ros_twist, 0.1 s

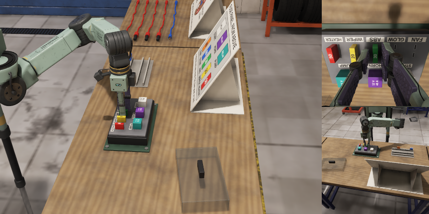R 641 -83 953, 0 0 -100, 11 99 0, 22. Base. Camera 771 -1219 1757, 0 82 -58, 100 -1 -2

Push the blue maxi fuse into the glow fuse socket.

twist: {linear: {x: -0.005, y: 0.000, z: 0.055}, angular: {x: 0.00, y: 0.00, z: 0.00}}
gripper: {position: 0.022}
cmd_vel: {linear: {x: 0.000, y: 0.000}, angular: {z: 0.00}}
